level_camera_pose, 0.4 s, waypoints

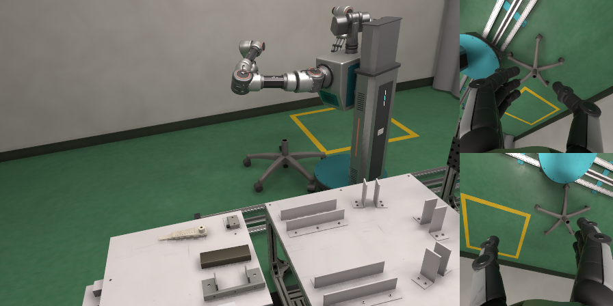R 659 602 2215, 0 100 0, -84 0 -55, 126, tips 0 -75 145, 23 74 147, 0 74 147, -23 74 147. L 63 689 2003, 7 99 8, -75 0 66, 55, tips 0 37 145, 23 -36 147, 0 -35 147, -23 -35 147. Base. Camera 1496, -5 50 87, 99 11 0
R665650804500600500416500445126t500500500i500500500m500500500r500500500 L516672751507599508425500566055t500500500i500500500m500500500r500500500 B500500500

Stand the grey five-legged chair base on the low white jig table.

L515672751507599507425500566055 B496491482
